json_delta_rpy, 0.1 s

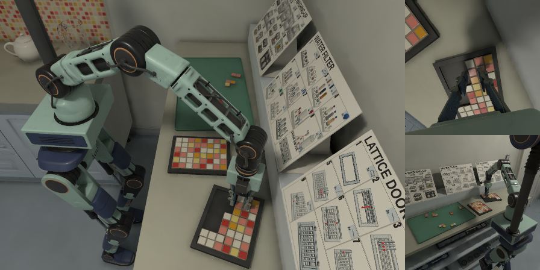R 609 -234 44, 0 0 -100, 96 -27 0, 30. Base. Camera 515 -697 835, -4 69 -73, 100 7 1

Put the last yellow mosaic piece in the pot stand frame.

{"arm": {"position": {"x": 0.1, "y": 0.0, "z": 1.8}}}
